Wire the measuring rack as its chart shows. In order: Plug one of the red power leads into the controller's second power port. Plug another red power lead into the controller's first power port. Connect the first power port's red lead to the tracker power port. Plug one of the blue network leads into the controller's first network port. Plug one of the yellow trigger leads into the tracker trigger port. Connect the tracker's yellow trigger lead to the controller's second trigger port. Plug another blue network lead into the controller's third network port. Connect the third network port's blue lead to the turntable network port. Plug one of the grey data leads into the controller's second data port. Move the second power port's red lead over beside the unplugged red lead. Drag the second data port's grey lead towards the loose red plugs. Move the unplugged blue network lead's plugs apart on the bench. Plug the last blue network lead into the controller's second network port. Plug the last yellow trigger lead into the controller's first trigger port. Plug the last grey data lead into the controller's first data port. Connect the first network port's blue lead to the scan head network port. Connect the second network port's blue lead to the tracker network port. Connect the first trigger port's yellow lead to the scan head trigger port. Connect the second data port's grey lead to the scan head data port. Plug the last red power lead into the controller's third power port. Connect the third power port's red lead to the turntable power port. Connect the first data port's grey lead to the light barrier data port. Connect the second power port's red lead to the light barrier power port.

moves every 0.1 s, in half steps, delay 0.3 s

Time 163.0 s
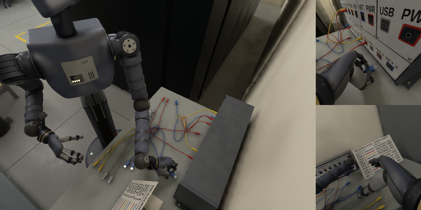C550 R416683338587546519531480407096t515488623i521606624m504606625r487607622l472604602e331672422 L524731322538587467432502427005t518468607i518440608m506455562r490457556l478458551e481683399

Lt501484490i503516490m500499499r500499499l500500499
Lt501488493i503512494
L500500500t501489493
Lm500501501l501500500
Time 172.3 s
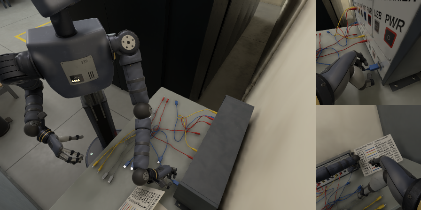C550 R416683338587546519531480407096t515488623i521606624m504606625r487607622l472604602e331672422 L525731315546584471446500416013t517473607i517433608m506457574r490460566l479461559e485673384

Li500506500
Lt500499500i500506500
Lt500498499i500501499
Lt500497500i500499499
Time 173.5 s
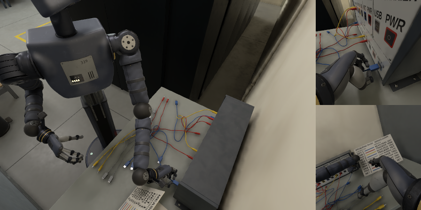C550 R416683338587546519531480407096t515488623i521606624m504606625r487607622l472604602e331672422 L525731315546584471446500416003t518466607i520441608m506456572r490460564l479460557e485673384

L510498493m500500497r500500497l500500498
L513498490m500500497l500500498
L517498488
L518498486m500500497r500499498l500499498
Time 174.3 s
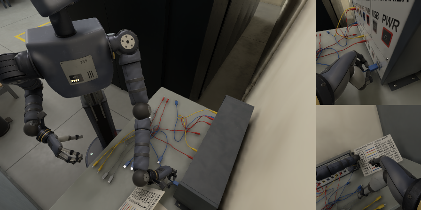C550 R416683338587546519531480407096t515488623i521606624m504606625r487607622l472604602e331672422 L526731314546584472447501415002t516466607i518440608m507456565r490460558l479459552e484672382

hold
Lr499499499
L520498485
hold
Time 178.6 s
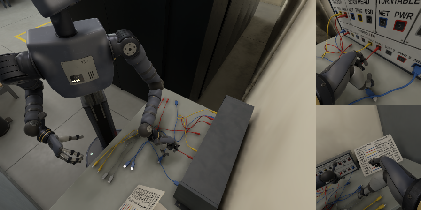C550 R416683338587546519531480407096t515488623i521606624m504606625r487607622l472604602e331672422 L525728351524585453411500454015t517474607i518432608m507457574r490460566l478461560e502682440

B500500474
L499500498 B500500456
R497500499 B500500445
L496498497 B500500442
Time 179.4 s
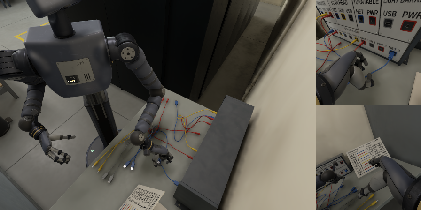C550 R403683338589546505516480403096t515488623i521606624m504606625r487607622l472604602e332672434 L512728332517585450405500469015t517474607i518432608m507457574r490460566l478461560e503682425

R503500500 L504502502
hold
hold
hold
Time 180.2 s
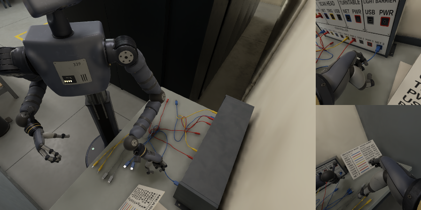C550 R396683338589546498508480402096t515488623i521606624m504606625r487607622l472604602e333672440 L504728324513585449403500476015t517474607i518432608m507457574r490460566l478461560e503682417

L531512594503542500500e588416594
L531512599503546500500e593394588
L527510592503542500500e580390567
L518508571501534502500
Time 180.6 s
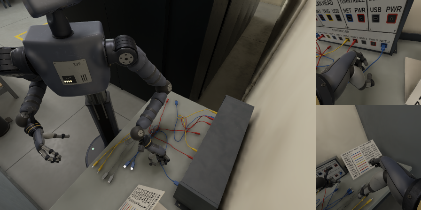C550 R396683338589546498508480402096t515488623i521606624m504606625r487607622l472604602e333672440 L507730334505586449400500492015t517474607i518432608m507457574r490460566l478461560e512676429

L513506550501524502500
L509502528500514500500
L507500512
hold
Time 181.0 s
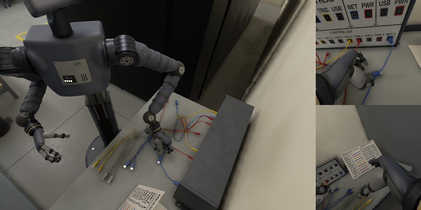C550 R396683338589546498508480402096t515488623i521606624m504606625r487607622l472604602e333672440 L513732355488586451403500524015t517474607i518432608m507457574r490460566l478461560e529654444

L500502500502500499500
hold
L500500500500500500500
hold
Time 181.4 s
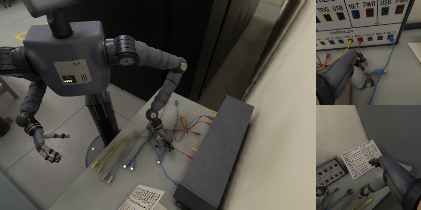C550 R396683338589546498508480402096t515488623i521606624m504606625r487607622l472604602e333672440 L514732358486586452404500528015t517474607i518432608m507457574r490460566l478461560e532649446

hold
L502516496500510500500
L504534492500518500500
L504542489500522500500
L503540490500524500500
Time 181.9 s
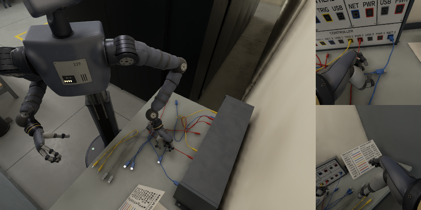C550 R396683338589546498508480402096t515488623i521606624m504606625r487607622l472604602e333672440 L514732358486587452404500529015t517474607i518432608m507457574r490460566l478461560e532649446

L498528484500518500500
L492516479500508500500
L486508475
L486504475
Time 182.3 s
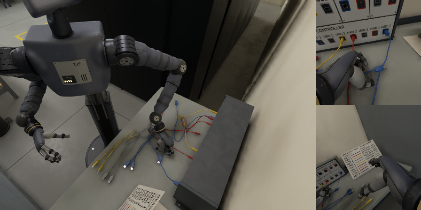C550 R396683338589546498508480402096t515488623i521606624m504606625r487607622l472604602e333672440 L514741356479587455410500543015t517474607i518432608m507457574r490460566l478461560e531651445

L488502477
L490502480
L493502488
hold
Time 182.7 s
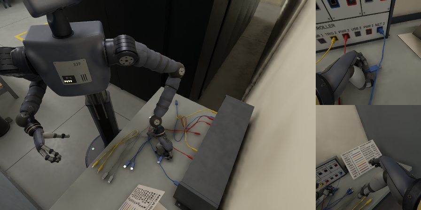C550 R396683338589546498508480402096t515488623i521606624m504606625r487607622l472604602e333672440 L512743352477587456411500547015t517474607i518432608m507457574r490460566l478461560e529655442

hold
Lt501496500i500505500
Lt501495500
Li500505500
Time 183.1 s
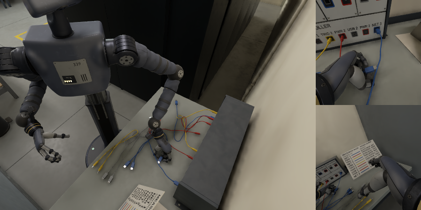C550 R396683338589546498508480402096t515488623i521606624m504606625r487607622l472604602e333672440 L510743348477587456411500546015t517474607i518432608m507457574r490460566l478461560e528657441

Li500505500
Li501505500
Lt500498500i501505500
Lt500501499i500501499
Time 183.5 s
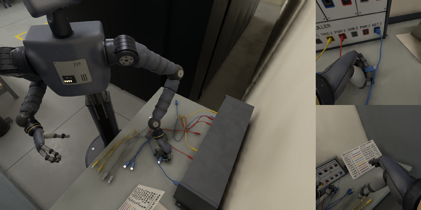C550 R396683338589546498508480402096t515488623i521606624m504606625r487607622l472604602e333672440 L510743348477587456411500546008t517470607i518437608m507457574r490460566l478461560e528657441

Lt501491495i502510494m500500499r500500499l501500498
Lt502481490i504518488m500500497r500500497
Lt503475486i505523484l501500497
Lm500500497r500500497
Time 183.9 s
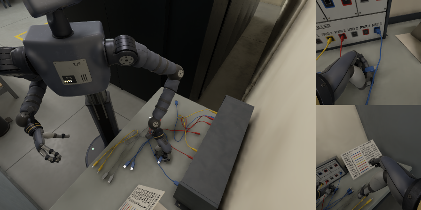C550 R396683338589546498508480402096t515488623i521606624m504606625r487607622l472604602e333672440 L510743348477587456411500546006t517470607i518440609m507457574r490460566l478461560e528657441

Lt503475485m500500497r500500497l501500497
Lt503475484i505524482m500500497
Lm500500497r500500497l501499498
Lm500500497r500499497l500500498
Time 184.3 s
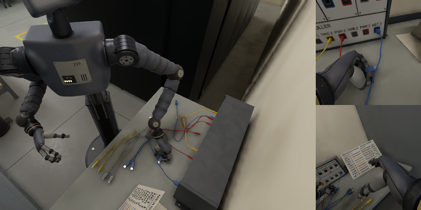C550 R396683338589546498508480402096t515488623i521606624m504606625r487607622l472604602e333672440 L510743348477587456411500546004t518468607i518441609m507457570r490460562l479461557e528657441

L501498502
L510490517i505525482m500500497r500499498l500500498e515478504
L517478532
L516462535
L514446529500496500500t503474483i506525481m500499499r500499499l500499499
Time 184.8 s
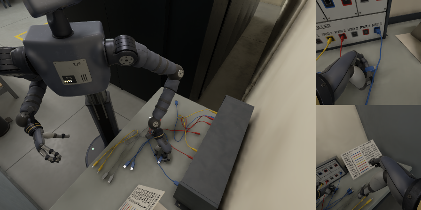C550 R396683338589546498508480402096t515488623i521606624m504606625r487607622l472604602e333672440 L510743348477587456411500546004t518468607i519440609m507457566r490460558l479461554e528657441

L508432517497478500500
L499426506497460500500e506486505
L498428501497450500500m500499499r499499499l500499499e493512500
L502432499496446498500e481534502
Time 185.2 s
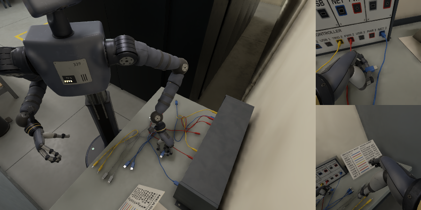C550 R396683338589546498508480402096t515488623i521606624m504606625r487607622l472604602e333672440 L514735355478587455411500545004t518468607i518441609m507456564r490459557l479460552e534647444

L507440500496444498500e472550499
L513446498497442500500e466558491
L522452496497442500500
L526458495499444498500e452570483
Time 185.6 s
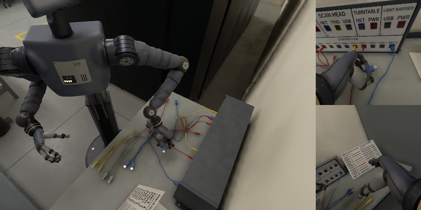C550 R396683338589546498508480402096t515488623i521606624m504606625r487607622l472604602e333672440 L515721356492586449402501518005t519468607i518441609m507455563r490458556l478459551e533647445

L535466496500444500500e437580482
L542472496498444501500e426582475
L549478496498444501500e424578462
L550480493500444500500e418576447
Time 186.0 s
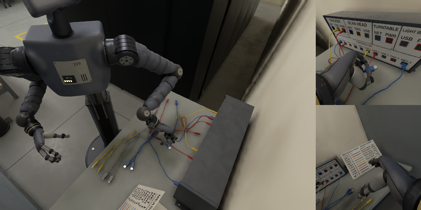C550 R396683338589546498508480402096t515488623i521606624m504606625r487607622l472604602e333672440 L520709356517584449404502471005t519468607i518441609m507455562r490458556l478459551e525660442

L544482492499448498500e384584435
L538484491502452499500e362580418
L532490489503462500500e388552414
L530496480503474498500e438524424
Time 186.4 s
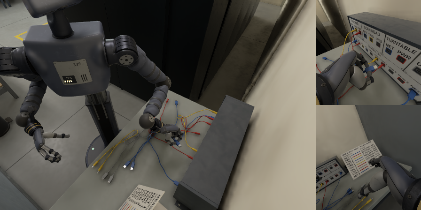C550 R396683338589546498508480402096t515488623i521606624m504606625r487607622l472604602e333672440 L531703355536584460424501435005t519468607i518441609m507455562r490458556l478459551e509677435

L526500478503486498500e472510446
L518502487502494499500e483504468
L508500494e488502487
hold
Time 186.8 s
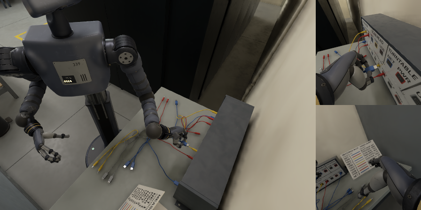C550 R396683338589546498508480402096t515488623i521606624m504606625r487607622l472604602e333672440 L539701353545585472445502416005t519468607i518441609m507455562r490458556l478459551e487688418

hold
hold
hold
hold
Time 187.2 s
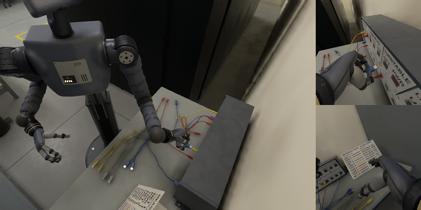C550 R396683338589546498508480402096t515488623i521606624m504606625r487607622l472604602e333672440 L542701351546585474447503415005t519468607i518441609m507455562r490458556l478459551e485689414

L517500492501504504500
L529500486503508508500e510498480
L528500484503506508500e499498476
L520502487e494500479
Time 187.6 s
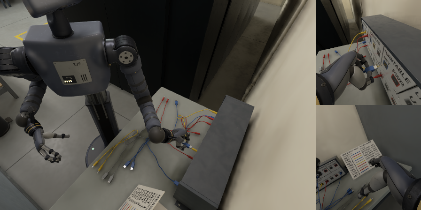C550 R396683338589546498508480402096t515488623i521606624m504606625r487607622l472604602e333672440 L542701351546585474447503415005t519468607i518441609m507455562r490458556l478459551e485689414

L514500492e498500487
L511498494
L512498493
L512500493
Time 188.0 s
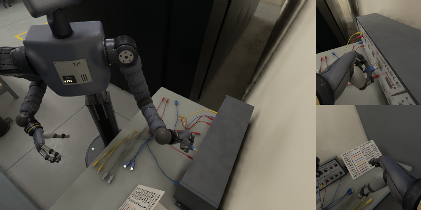C550 R396683338589546498508480402096t515488623i521606624m504606625r487607622l472604602e333672440 L547701348541587474444501417005t519468607i518441609m507455562r490458556l478459551e485688410

L509500496
hold
hold
hold
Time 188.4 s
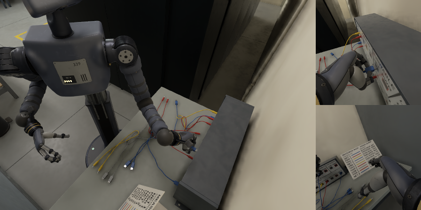C550 R396683338589546498508480402096t515488623i521606624m504606625r487607622l472604602e333672440 L549701347541587474444502417005t518468607i518441609m507455562r490458556l478459551e486688408

hold
hold
hold
L504500495
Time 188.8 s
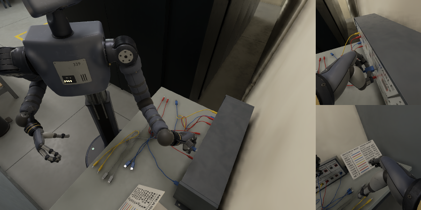C550 R396683338589546498508480402096t515488623i521606624m504606625r487607622l472604602e333672440 L549701347541587474444502417004t518467607i518441609m507455562r490458556l478459551e486688408

L506500488
L508500487
L511498484
L514498485
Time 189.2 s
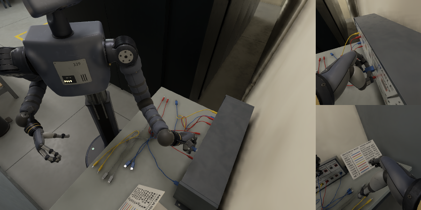C550 R396683338589546498508480402096t515488623i521606624m504606625r487607622l472604602e333672440 L550701346541587474444502417005t518467607i518441609m507455562r490458556l478459551e487688407

L515500484
L516500481
L516500478
hold
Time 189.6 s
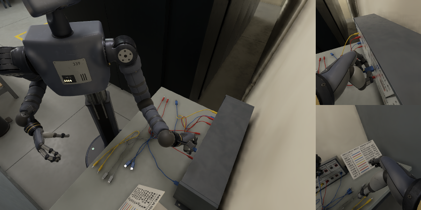C550 R396683339589546498508480402096t515488623i521606624m504606625r487607622l472604602e333672440 L550701345541587474444502417005t517467607i518440609m507455562r490458556l478459551e487688406

hold
hold
hold
L502500496t503487493i503515492
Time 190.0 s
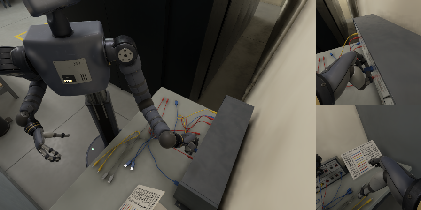C550 R396683339589546498508480402096t515488623i521606624m504606625r487607622l472604602e333672440 L551701344542587474445502417004t515467606i518439610m507455562r490458556l478459551e488687404

L495500504500500500500t500501500i500501500
L495500506t500501500i500499500
Lt500503500i500497500
Lt500504501i500496500
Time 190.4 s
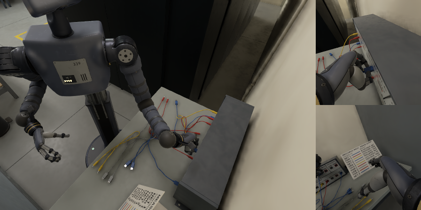C550 R396683339589546498508480402096t515488623i521606624m504606625r487607622l472604602e333672440 L551701344542587474444502417004t515467607i518440610m507455562r490458556l478459551e488687405

Lt500508500i499491499m500501503r500501502l500501501
Lt501505499i499494498m500501506r501503503l501503503
Lt501502499r500501506l501502505
Li500501499m500500506r500501504
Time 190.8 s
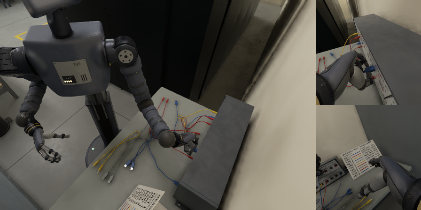C550 R396683338589546498508480402096t515488623i521606624m504606625r487607622l472604602e333672440 L551701345542587474445502417010t515471607i518436610m507455562r490458556l478459551e487688405

L500502500m500500506r500500503
Lt501500500r500500502l500499503
Lr500500502
Lm500500501r500500502l500500502
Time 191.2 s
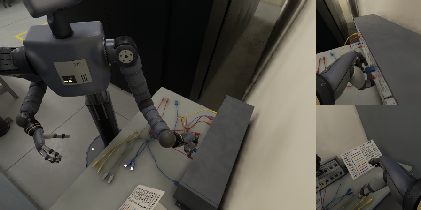C550 R396683338589546498508480402096t515488623i521606624m504606625r487607622l472604602e333672440 L551701345542587474445502417016t516474606i517431608m507456570r490460561l479461556e487688406

Lr500500502l500500501
L495488504r500500502l500500501
L486470511r500500502l501500501
L468464521e498502511
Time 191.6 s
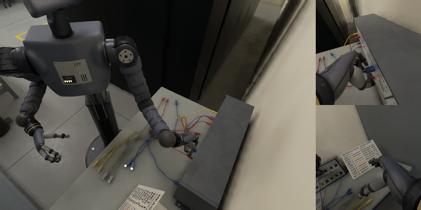C550 R396683338589546498508480402096t515488623i521606624m504606625r487607622l472604602e333672440 L551701345542587474445502417015t517474606i517432608m507456574r490460564l478461558e487688406

L451472531e482506523
L437482539e453512527
L431494544e430514530
L436500541e432512529
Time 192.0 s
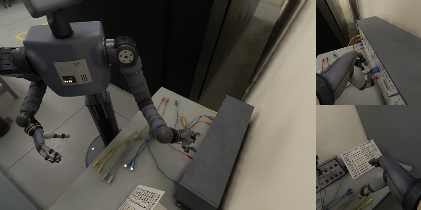C550 R396683338589546498508480402096t515488623i521606624m504606625r487607622l472604602e333672440 L546696348542587474445502417015t517474606i517432608m507456574r490460566l479461559e487688407

L448500531e446506525
L467500520e468502517
L487502510
hold
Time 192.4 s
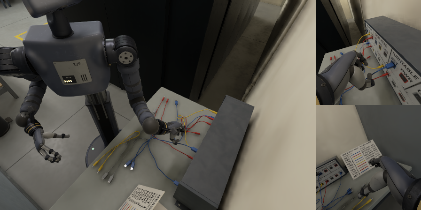C550 R396683338589546498508480402096t515488623i521606624m504606625r487607622l472604602e333672440 L532694357541587474445502417015t517474606i517432608m507456574r490460566l479461560e474691414

hold
hold
hold
hold
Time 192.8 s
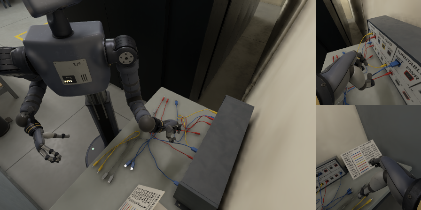C550 R396683338589546498508480402096t515488623i521606624m504606625r487607622l472604602e333672440 L529694359542587474445502417015t517474606i517432608m507456574r490460566l479461560e470691416

L499498498
hold
hold
hold
L502500499
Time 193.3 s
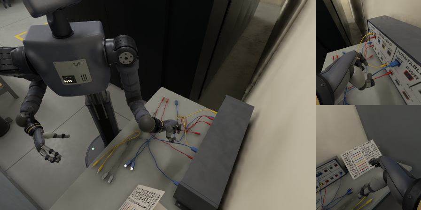C550 R396683338589546498508480402096t515488623i521606624m504606625r487607622l472604602e333672440 L529694359542587474445502417015t517474606i517432608m507456574r490460566l479461560e470691416

L504496492500504497500
L513488480497514492500
L520478467496524488500
L523468453495532484500e540496510
L523458438492542479500e554494515
L519450426491552474500e562490519
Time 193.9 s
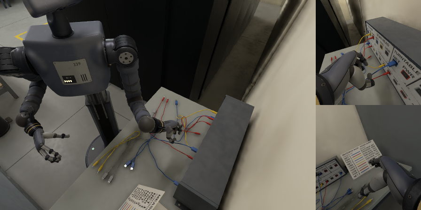C550 R396683338589546498508480402096t515488623i521606624m504606625r487607622l472604602e333672440 L530693357543586472441503419015t517474606i517432608m507456574r490460566l479461560e471691416

L509442416493560470500e570484523
L492436406493568468500e578478524
L471436402494574465500e584472525
L453440403495578464500e589464526
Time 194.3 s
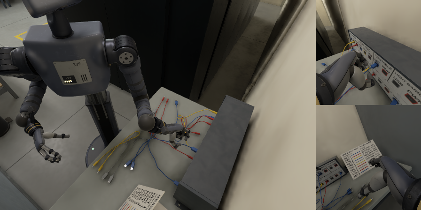C550 R396683338589546498508480402096t515488623i521606624m504606625r487607622l472604602e333672440 L535684343544578455420510440015t517474606i517432608m507456574r490460566l479461560e482690419

L439450411495578464500e595454524
L431462421496574465500e597444520
L434480435499568466500e595436514
L439496448502564469500e593426511
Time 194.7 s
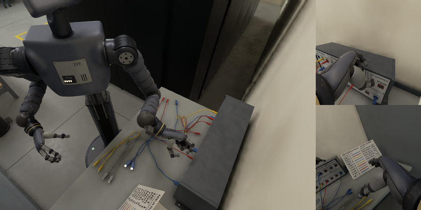C550 R396683338589546498508480402096t515488623i521606624m504606625r487607622l472604602e333672440 L530670321532566432406532487015t517474606i517432608m507456574r490460566l479461560e499684423

L444514462507560472500e589420509
L452528479509556476500e583412508
L462540496514554479500e577406510
L476548511518550481500e567404510
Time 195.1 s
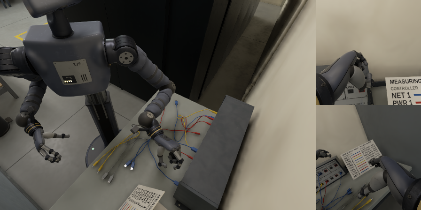C550 R396683338589546498508480402096t515488623i521606624m504606625r487607622l472604602e333672440 L515665306510561421422554532015t517474606i517432608m507456574r490460566l479461560e519671425

L488550524521544484500e556404511
L500552533523538488500e546408511
L509548538523532490500e537412510
L517544542524526492500e529420508
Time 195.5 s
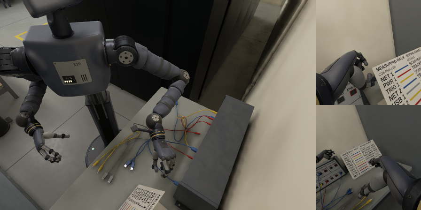C550 R396683338589546498508480402096t515488623i521606624m504606625r487607622l472604602e333672440 L506672304492567426448560560015t517474606i517432608m507456574r490460566l479461560e535652427

L521538544522522493500e523426510
L522530543519516496500e516436508
L523522538518512497500e512444506
L518516531513510498500
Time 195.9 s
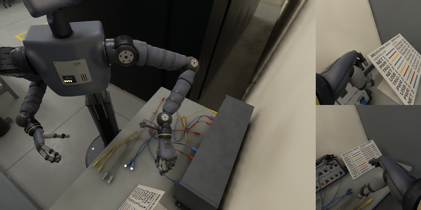C550 R396683338589546498508480402096t515488623i521606624m504606625r487607622l472604602e333672440 L506684313481581444474551582015t517474606i517432608m507456574r490460566l479461560e543633429

L513510520509506498500
L507506512
hold
hold
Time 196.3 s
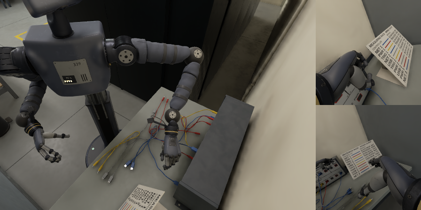C550 R396683338589546498508480402096t515488623i521606624m504606625r487607622l472604602e333672440 L511690322478587457484540590015t517474606i517432608m507456574r490460566l479461560e546622430

hold
L497500500502502499500
L490504500500506500500
L474510499500512503500
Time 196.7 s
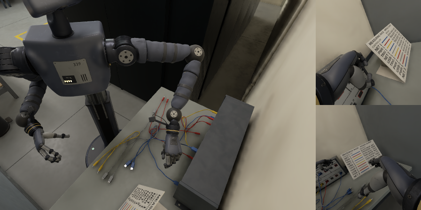C550 R396683338589546498508480402096t515488623i521606624m504606625r487607622l472604602e333672440 L512691324478588459485539591015t517474606i517432608m507456574r490460566l479461560e546620430

L455518504501522504500
L436522505499532506500e498524484
L417526509499540506500
L401530514498548504500
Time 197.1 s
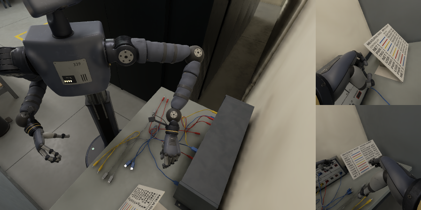C550 R396683338589546498508480402096t515488623i521606624m504606625r487607622l472604602e333672440 L509692324475588460489538592015t517474606i517432608m507456574r490460566l479461560e546622430

L386532525498558504500
L378534537498566504500
L374534549498574501500
L378536564499582498500
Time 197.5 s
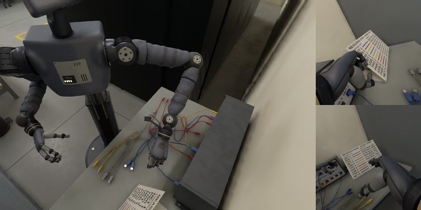C550 R396683338589546498508480402096t515488623i521606624m504606625r487607622l472604602e333672440 L491697326462587469515539591015t517474606i517432608m507456574r490460566l479461560e545629426

L391538579499588496500
L413540590501592492500e481526422
L443540595503594488500e483510413
L478540594504592482500e481498412
